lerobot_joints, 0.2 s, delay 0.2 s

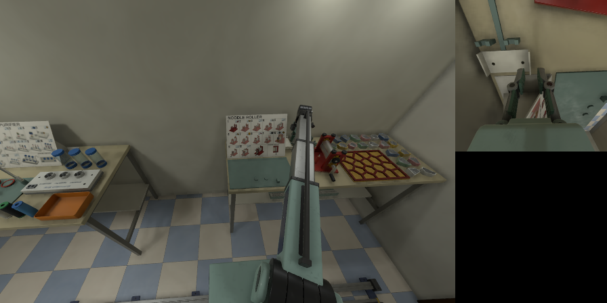R joints 24 92 211 211 0 -92 -114, 853 -362 93, 0 -1 -100, -100 1 0, 24. Torso joints 605. Base. Camera 37 165 791, 72 -5 -69, -6 -100 0
{"j1.pos": 24.2, "j2.pos": 92.2, "j3.pos": 210.9, "j4.pos": 210.9, "j5.pos": -0.4, "j6.pos": -92.3, "j7.pos": -113.6, "grip.pos": 25, "t1.pos": 605.0, "forward.pos": 0.0, "left.pos": 0.0, "turn_left.pos": 0.0}

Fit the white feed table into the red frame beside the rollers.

{"j1.pos": 24.0, "j2.pos": 91.2, "j3.pos": 211.6, "j4.pos": 211.6, "j5.pos": -0.4, "j6.pos": -91.3, "j7.pos": -113.9, "grip.pos": 25, "t1.pos": 605.0, "forward.pos": 0.0, "left.pos": 0.0, "turn_left.pos": 0.0}
